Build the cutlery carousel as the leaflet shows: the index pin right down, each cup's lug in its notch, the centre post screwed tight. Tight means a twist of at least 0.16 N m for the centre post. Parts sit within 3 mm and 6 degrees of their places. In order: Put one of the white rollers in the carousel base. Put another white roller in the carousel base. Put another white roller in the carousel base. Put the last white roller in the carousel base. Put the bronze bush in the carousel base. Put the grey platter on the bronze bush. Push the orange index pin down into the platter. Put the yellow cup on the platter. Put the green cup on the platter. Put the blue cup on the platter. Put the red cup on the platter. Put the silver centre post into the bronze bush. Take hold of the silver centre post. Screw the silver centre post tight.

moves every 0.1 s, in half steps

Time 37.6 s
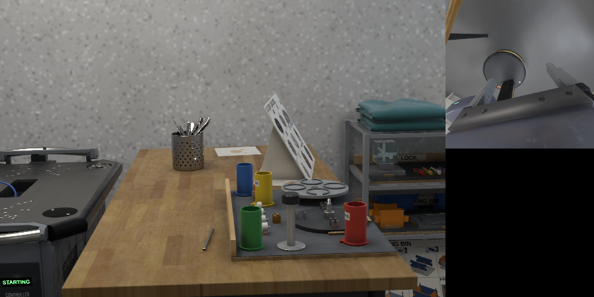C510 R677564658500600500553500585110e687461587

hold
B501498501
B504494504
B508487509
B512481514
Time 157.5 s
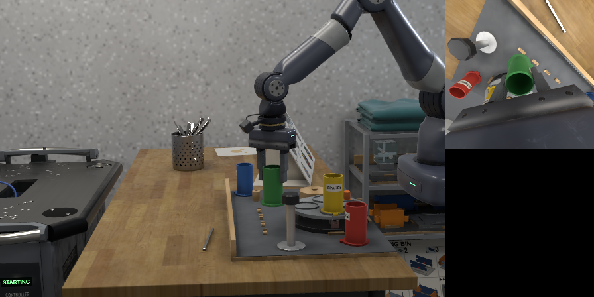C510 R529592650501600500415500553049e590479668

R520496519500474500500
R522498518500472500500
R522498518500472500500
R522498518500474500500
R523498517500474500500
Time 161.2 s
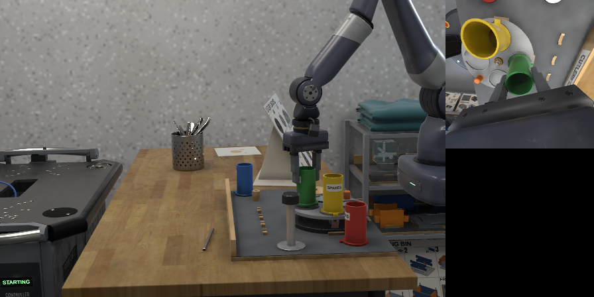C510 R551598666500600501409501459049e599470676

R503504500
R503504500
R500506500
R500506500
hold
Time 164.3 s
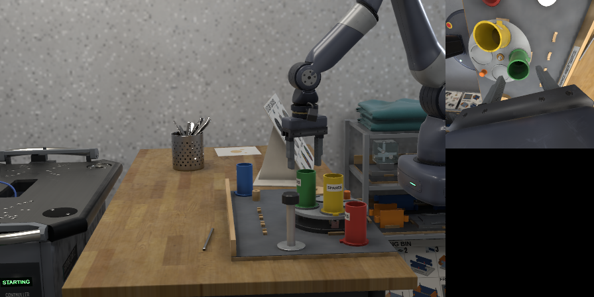C510 R550587667500600501408500460068e606466678

R472496561500512500500
R466504572499516499500
R461506582500518500500
R461506585500518500500
R461506585500518500500
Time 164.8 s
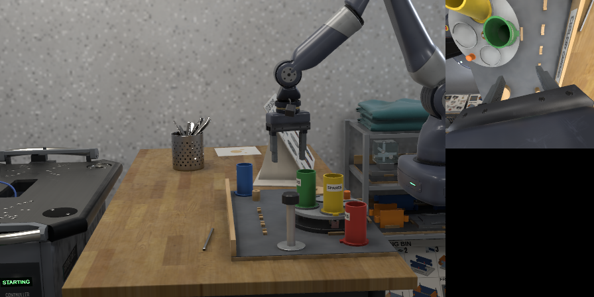C510 R540587687501600500403501474068e600469687

R461506585501518501500
R460506586501518501500
R462506586501518501500
R461506588500518500500
R460506586500518500500
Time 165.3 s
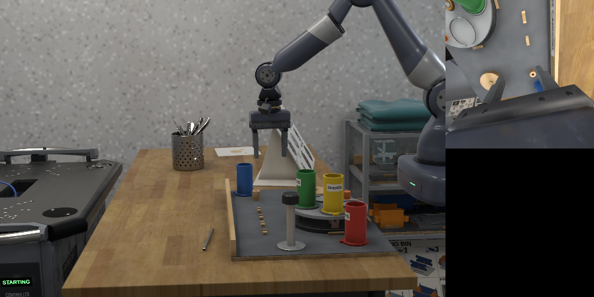C510 R529589711501600500400500491068e592475698

R458508585501516501500
R460506583501516501500
R460506583500518500500
R463506581500518500500
R467508574503516500500
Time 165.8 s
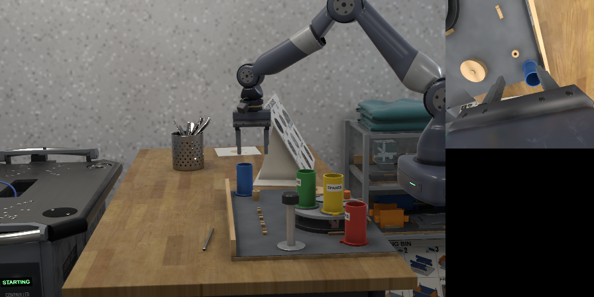C510 R518591734501600499400501507068e584486710

R473510560503512500500
R481514542501510501500
R489524524
R497532508
R500534500
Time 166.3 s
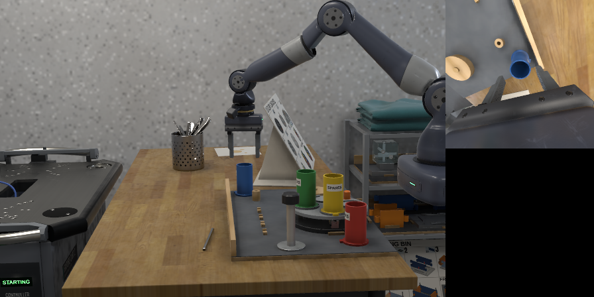C510 R513597744500600500401500515068e579494716

R501532499
R503528500
R501526501
R503526500
R501526499
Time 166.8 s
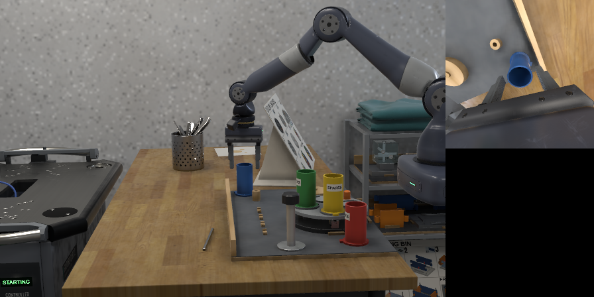C510 R513606744500600500401500515068e577498717

R501526499
R501522499
R501510499
R503502500
hold
hold
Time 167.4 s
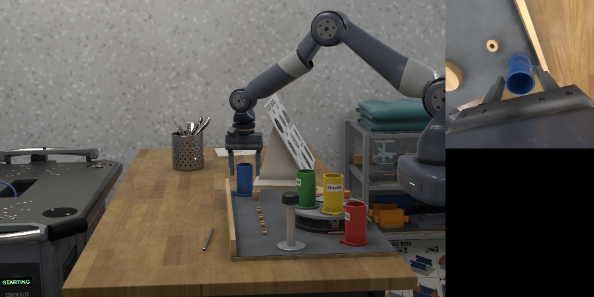C510 R513610744500600500401500515068e575500717

R501498499500500500494
hold
hold
R501498501500500500494
hold
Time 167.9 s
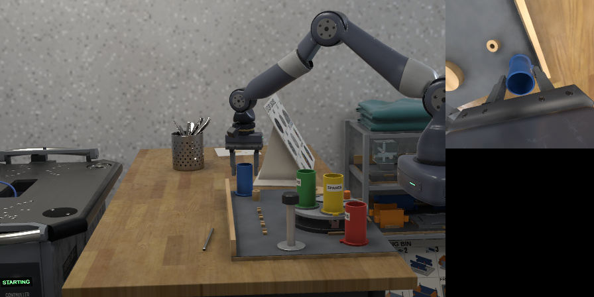C510 R513610744500600500401500515056e575500717

R503500500500500500494
hold
R501498499500500500494
R501498499
R501498499500500500494
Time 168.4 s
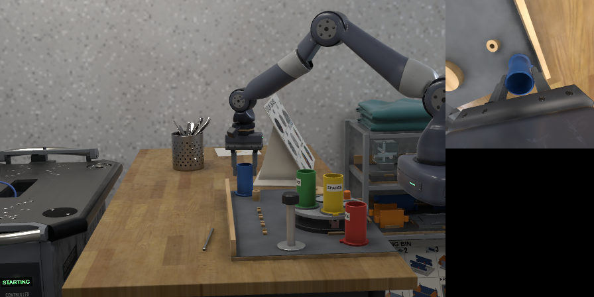C510 R513610744501600500401501515049e575500717

hold
hold
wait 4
R501484499
R501468499
R503452500
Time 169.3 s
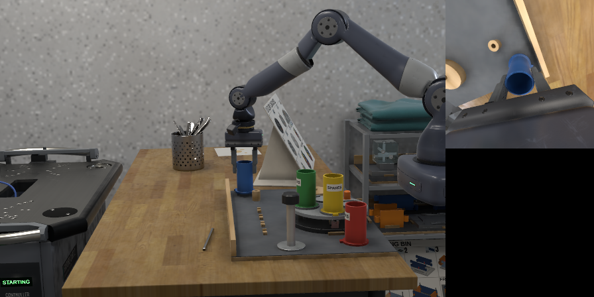C510 R513607743501600500401501515049e576499717

R503444500
R506440495
R510444488500502500500
R524458473500510500500
R537476458500520500500
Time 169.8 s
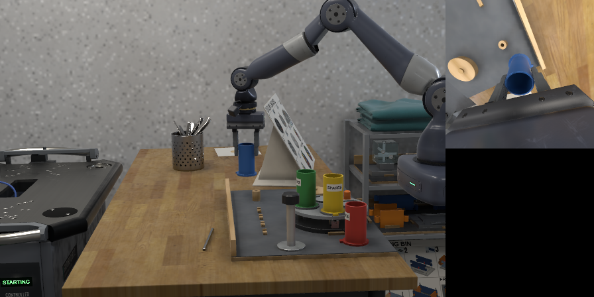C510 R516594741500600500402500518049e582490713

R548486445500526500500
R555492439500528500500
R558496436500528500500
R558496433499528499500
R557496434499528499500
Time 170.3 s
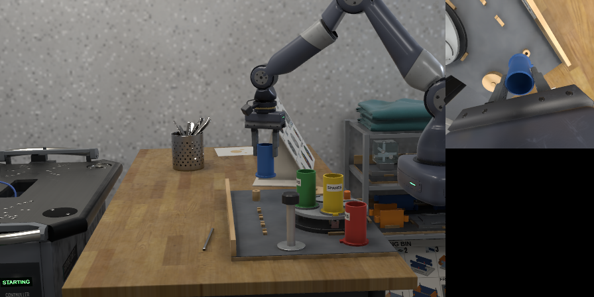C510 R530592724501600501410500543049e591478704

R557496434499528501500
R559498435499528501500
R559498435499528499500
R558496436499526499500
R558496436500528500500
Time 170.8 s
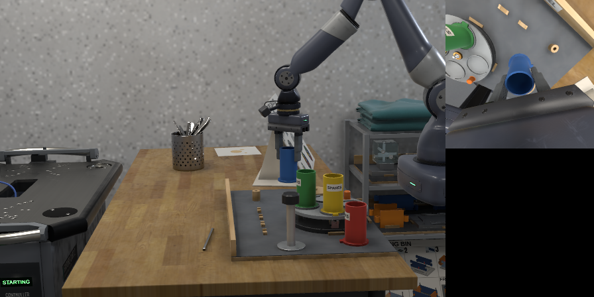C510 R545591706500600500424500565049e601469695

R557496434500528500500
R555498436499528499500
R553498440499526499500
R552496441500526500500
R545496448500522500500
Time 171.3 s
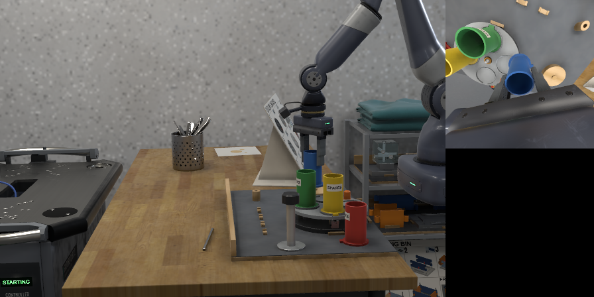C510 R560591688500600501444500583049e610464687

R537498461499518499500
R525504474497512500500
R515510484499506501500
R507516493
R503518497
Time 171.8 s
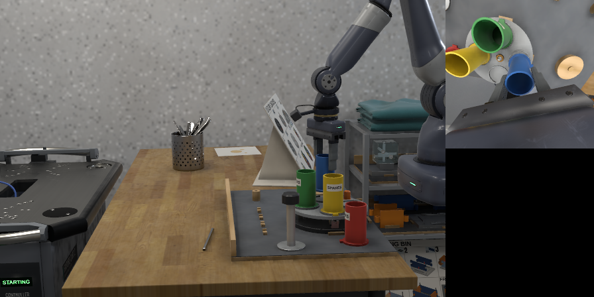C510 R566593681500600500452500588049e612463684

R500520500
R500518500
R501510501
hold
hold
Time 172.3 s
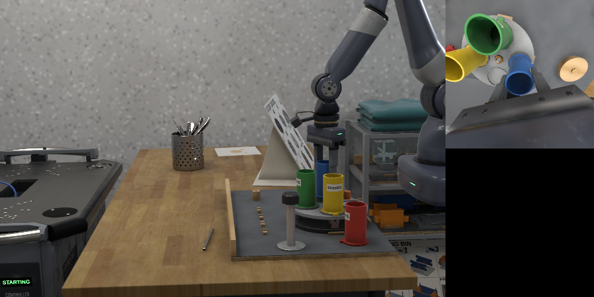C510 R566597681500600500452500588049e608465684

hold
hold
hold
R499500501
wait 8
R500502500
R500506500
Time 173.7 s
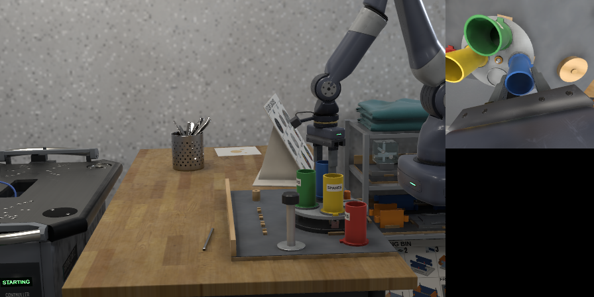C510 R566597681500600500452500588049e608465684

R501506501
R503506500
R503508500
R503508500
R501504501
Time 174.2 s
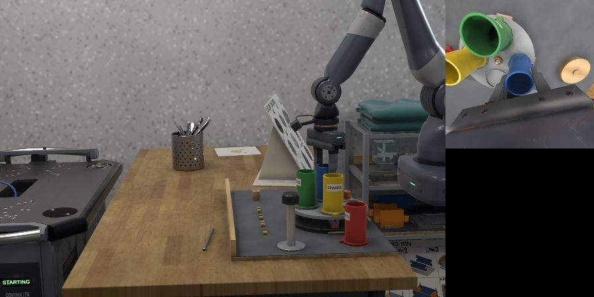C510 R566599681500600500452500588049e606466684

hold
hold
R501502501500500500518
hold
hold
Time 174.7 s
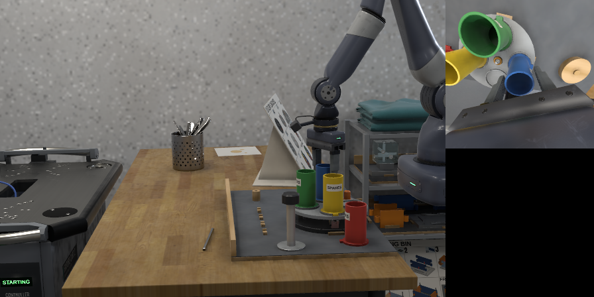C510 R566599681500600500452501588066e606466684

hold
hold
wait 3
R500486500
R500470500
R501460501
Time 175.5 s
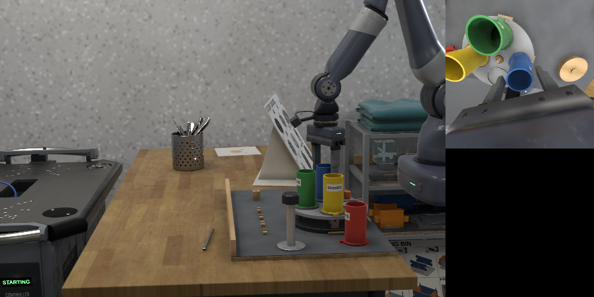C510 R566595681500600500452500588067e609465684

R501454501
R500452500
R500454494500502500500
R505470476500510500500
R509488454500518500500
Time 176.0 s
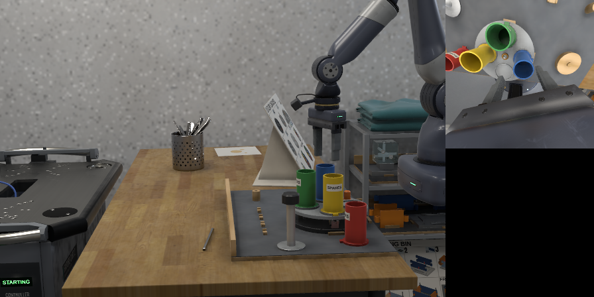C510 R566585678500600500457500590067e619460684

R514498433500524500500
R516500420500526500500
R515502416499528499500
R516502414499530499500
R516502414500532500500
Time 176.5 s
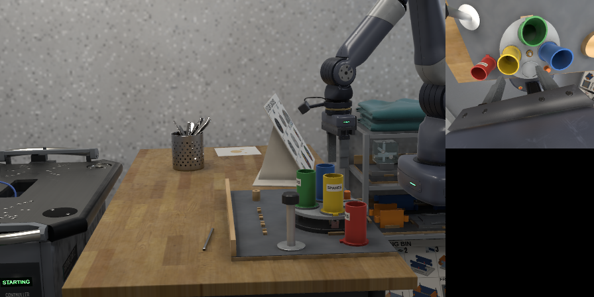C510 R570585655500600501482499598067e620461676

R516500414499530501500
R516502414497530500500
R516502417497530500500
R515500421499530499500
R514500427499526499500
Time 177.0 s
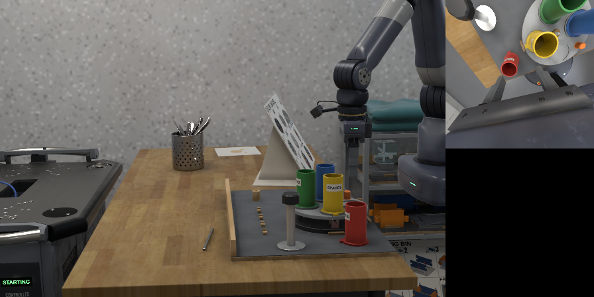C510 R574585632500600500510500599067e619463666

R509510445499518501500
R507524463499512501500
R503536486499506499500
R501544499
R501544501
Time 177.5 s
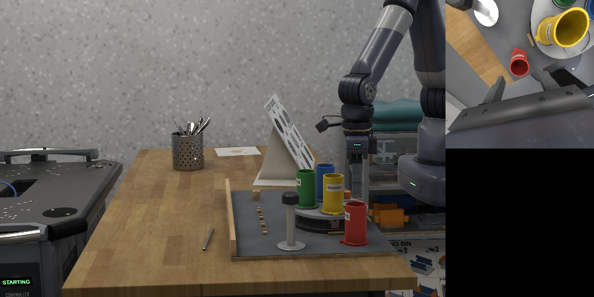C510 R576594625501600500518500598067e614467658

R501540501
R500534503
R500530503
R501528501
R501528501
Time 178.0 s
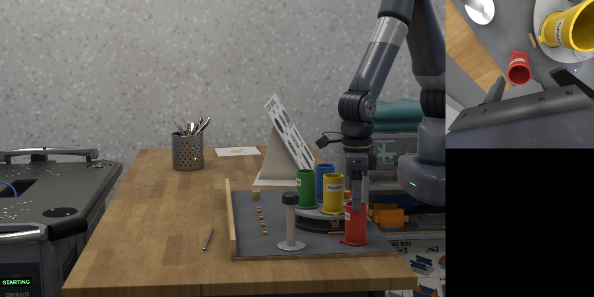C510 R576604625501600500518500598067e609471654

R501528501
R500526503
R500524503
R500520500
R501512501
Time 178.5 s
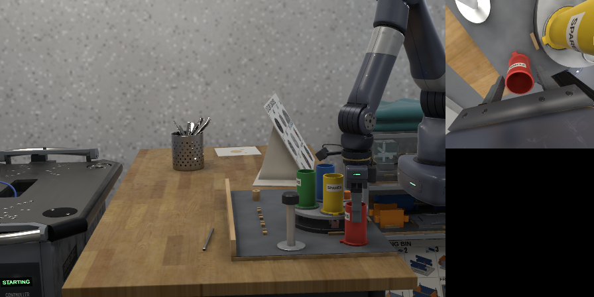C510 R576610625501600500518500598067e604476650

hold
R500500503
hold
R500498500499500501494
R501498501
R501498501500500500494
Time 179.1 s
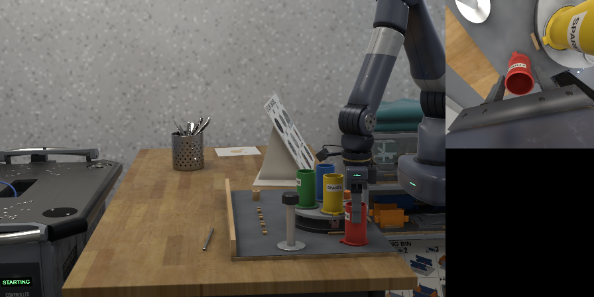C510 R576611625500600499518501598061e604476650

R501498501500500500494
hold
R500500503500500500494
hold
R501498501500500500494
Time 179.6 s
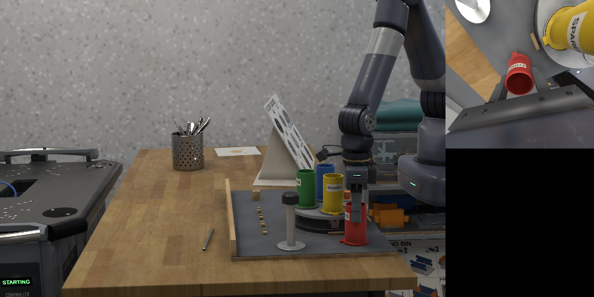C510 R575611625500600500518500598049e604476650

R501498501
hold
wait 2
R501490501500498500500
R501482501500494500500
R503480503500488500500
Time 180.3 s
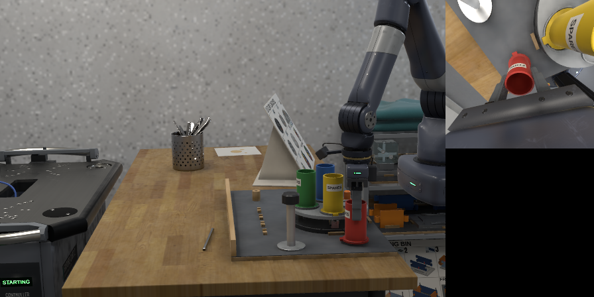C510 R576609625500600500516500599049e605475650

R504482502500480500500
R504482502500474500500
R506480503500468500500
R506480503500464500500
R504480502500464500500
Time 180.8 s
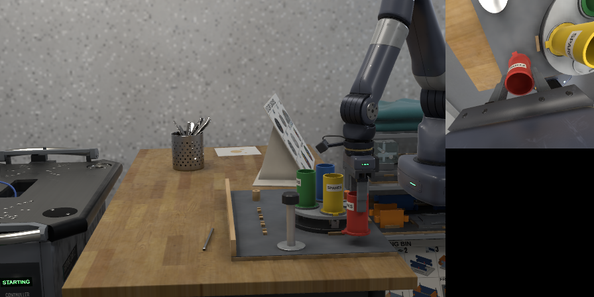C510 R577604625500600500489500599049e609472653

R504478502500464500500
R506478503500464500500
R506478503500464500500
R506478503500462500500
R506480503500462500500
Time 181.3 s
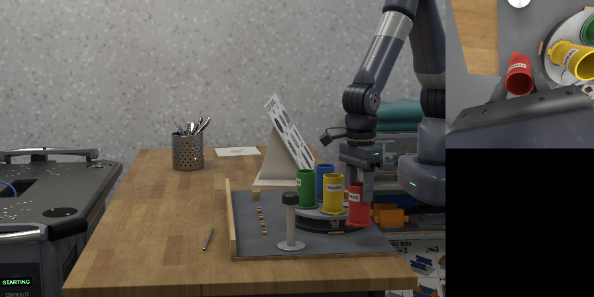C510 R578598626500600500455500590049e613469656

R505484506500464500500
R505484509500464500500
R508484512500464500500
R511488515500464500500
R511490517500464500500
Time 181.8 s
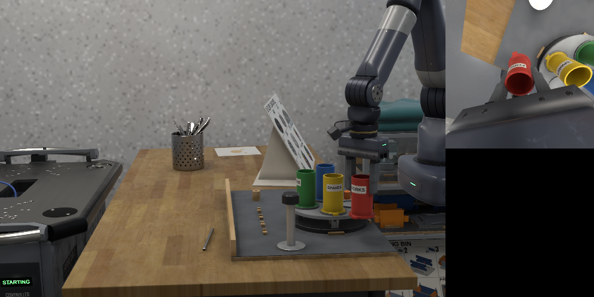C510 R580594628500600500427500569049e616466659

R511492517500462500500
R512494519500462500500
R512494522500464500500
R512496525500464500500
R513496523501462499500
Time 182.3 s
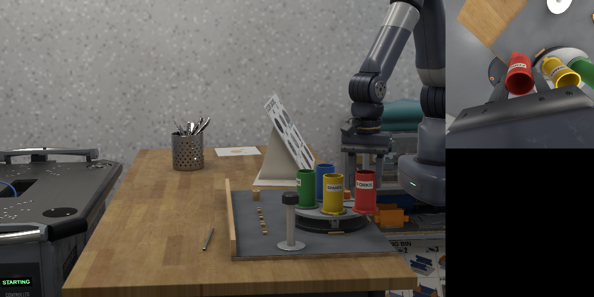C510 R583593633500600500408500539049e619464663

R512496522500464500500
R513496523500464500500
R513496526500462500500
R512496525500462500500
R510496523500464500500
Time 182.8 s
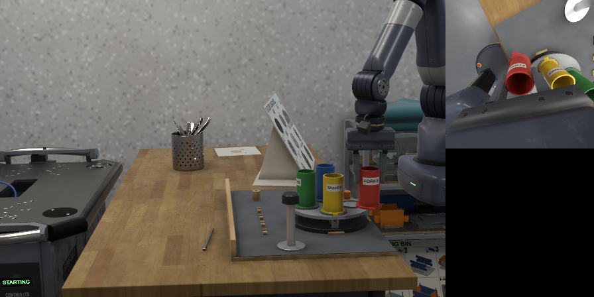C510 R586592639500600500400500504049e622462667

R509498522500464500500
R508498523500464500500
R505498526500462500500
R503498524500462500500
R503498524500462500500
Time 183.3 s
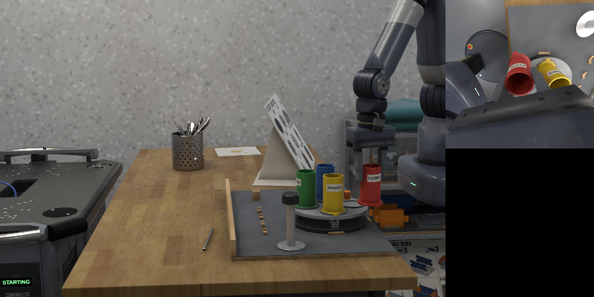C510 R588592645500600500405500469049e623461670

R502498526500464500500
R499498525500464500500
R498498524500464500500
R498498524501462501500
R496500525501462501500
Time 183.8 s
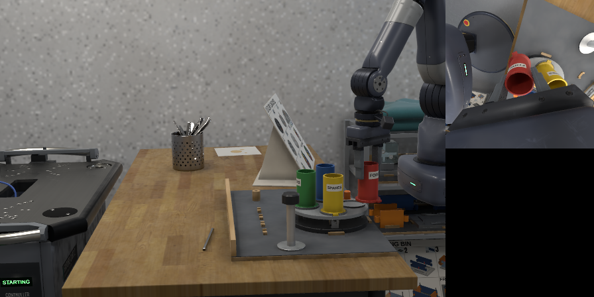C510 R588592651500600500422500438049e624460673

R495500527500462500500
R493500525500464500500
R493500525500464500500
R493500525500462500500
R493500525500464500500
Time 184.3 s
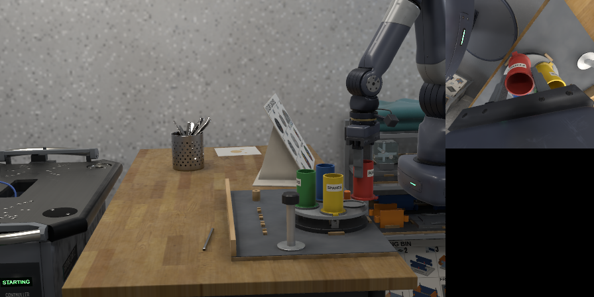C510 R586592658500600500448500414049e624460676

R493500525500464500500
R493500525500464500500
R493500522501464501500
R494502520501468501500
R495502518500472500500
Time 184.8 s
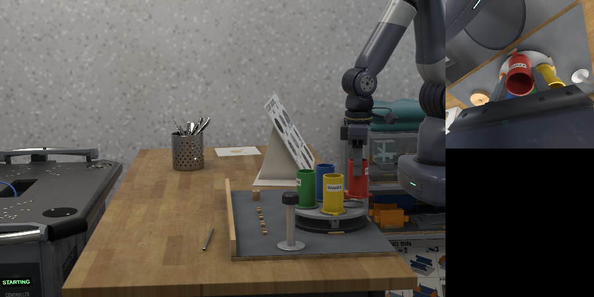C510 R584592664499600501480500402049e623460678

R497502514500478500500
R495502510500484500500
R494508505
R491514505500498500500
R491518502
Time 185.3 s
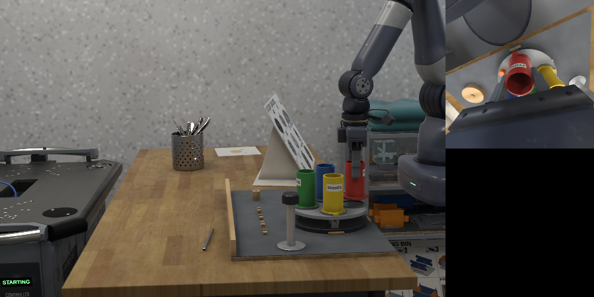C510 R582595667500600500492500400049e619461678

R493516501
R496510501
hold
hold
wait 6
R500500500500498500500
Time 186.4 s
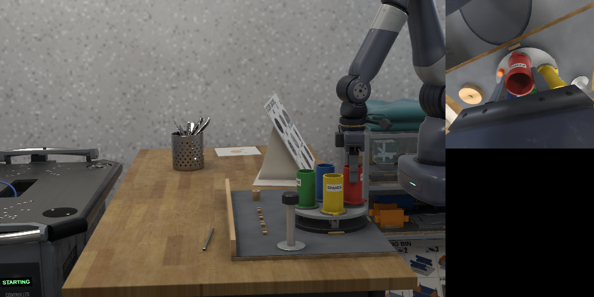C510 R581597667500600500492500400049e616462677

R499502501500496500500
R499504501
R500504500
R501504501
R501506501
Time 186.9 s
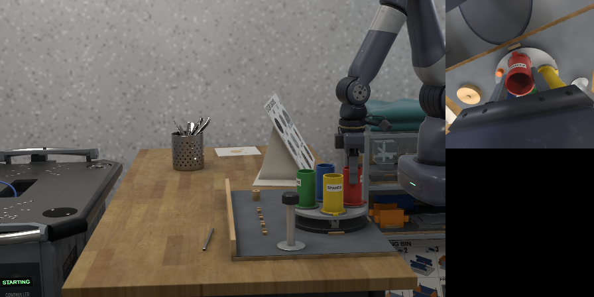C510 R581598667500600501494501400049e615463677

R501506501
R500506500
hold
hold
R500502503500498500517
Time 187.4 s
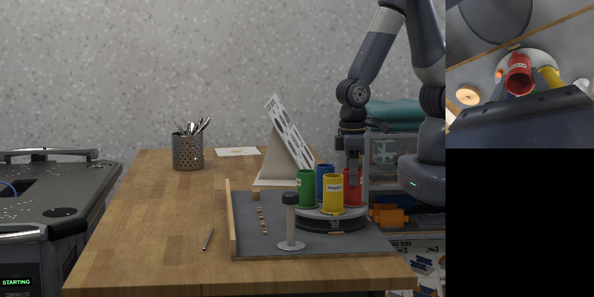C510 R581599667500600500494500400049e613463676

hold
R501502501500500500500
hold
hold
R500498500
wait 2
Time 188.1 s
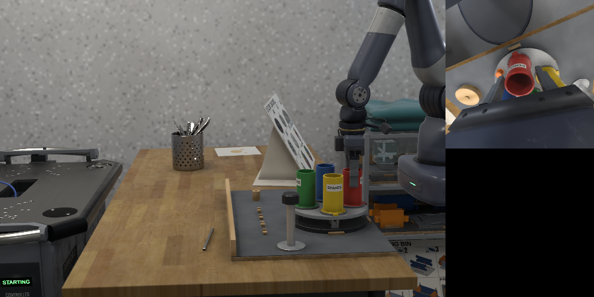C510 R581600667500600500494500400066e613463676

hold
R501486501
R501472501
R499462501
R499456501
R500452500
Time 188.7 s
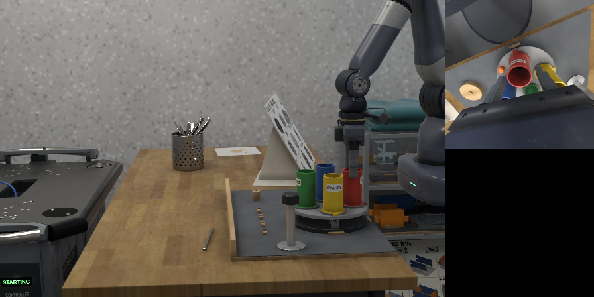C510 R581592667500600500494500400066e621460679

R497456497500500500503
R482472481500502500500
R468488465500506500495
R454496450499506499500
R446500444499506499494
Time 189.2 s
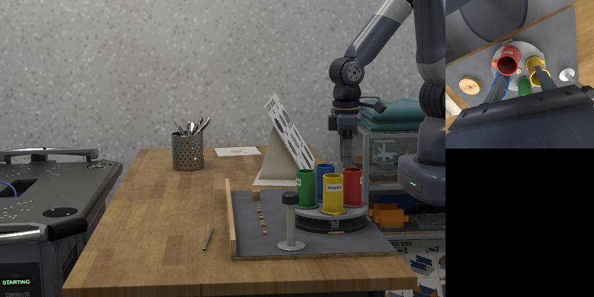C510 R574585659500600500491500400063e623460677

R442500440500508500500
R442500437500508500500
R443500438500508500500
R442500437499508501500
R443498438499508501503
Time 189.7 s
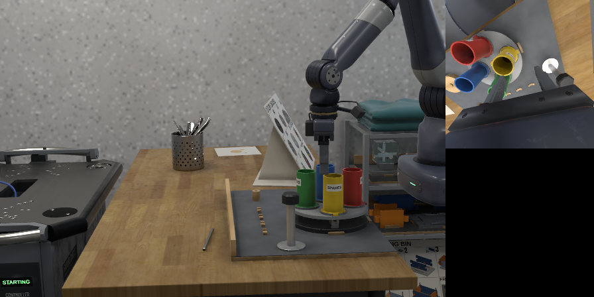C510 R558585642500600501484501401063e610466668

R442498440499508501496
R443498441500508500500
R444498442500508500500
R453500448499506501505
R459500456499506501500
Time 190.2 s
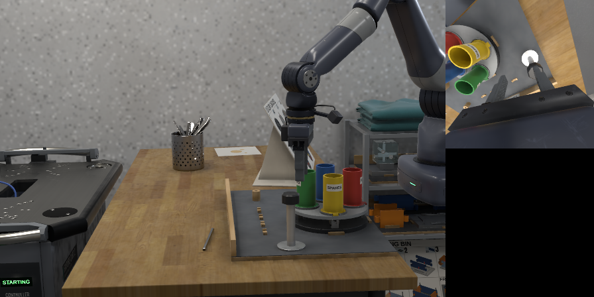C510 R543585626500600501477501403058e600474659

R467504467
R476510476499504501500
R489518488
R497524497
R501526501
